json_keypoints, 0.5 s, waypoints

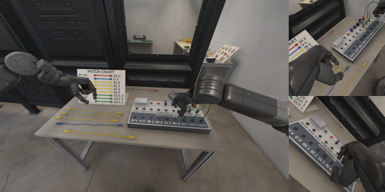R 450 -167 1026, 0 0 -100, 99 12 0, 12, tips 17 28 106, 17 66 108, 6 44 74, -10 40 66, -22 39 59. L 451 249 1101, -18 -29 -94, -85 53 0, 12, tips 15 -28 124, 15 -66 125, 6 -44 74, -10 -40 66, -21 -39 60. Base. Head 0 34. Camera 106 0 1383, 79 0 -61, 0 -100 0
{"right": {"points": [450.6, -166.9, 1146.2, 434.2, -168.9, 1026.3, 465.9, -165.0, 1026.2], "thumb": [17.4, 27.9, 106.5], "index": [17.3, 66.2, 108.0], "middle": [6.2, 43.5, 74.3], "ring": [-9.8, 40.4, 66.0], "little": [-21.6, 39.2, 59.5]}, "left": {"points": [473.1, 283.6, 1214.4, 437.7, 257.8, 1101.5, 464.9, 240.8, 1101.4], "thumb": [14.8, -27.6, 124.4], "index": [15.2, -65.5, 125.2], "middle": [6.2, -43.8, 74.4], "ring": [-10.1, -40.4, 66.2], "little": [-21.3, -39.1, 59.9]}, "base": [0.0, 0.0, 0.000], "head": [-0.001, 0.601]}

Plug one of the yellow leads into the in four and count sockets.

{"right": {"points": [434.1, 6.0, 1037.0, 418.3, 6.5, 917.0, 450.1, 5.3, 917.0], "thumb": [16.9, 27.8, 106.2], "index": [17.5, 66.5, 107.9], "middle": [6.2, 43.7, 74.2], "ring": [-9.8, 40.6, 66.3], "little": [-21.3, 39.3, 60.0]}, "left": {"points": [473.3, 284.6, 1214.1, 437.8, 258.7, 1101.2, 465.1, 241.7, 1101.2], "thumb": [14.6, -27.5, 124.8], "index": [15.0, -65.6, 125.8], "middle": [6.1, -43.7, 74.4], "ring": [-9.8, -40.4, 66.7], "little": [-20.9, -39.0, 60.2]}, "base": [0.0, 0.1, 0.000], "head": [-0.003, 0.601]}
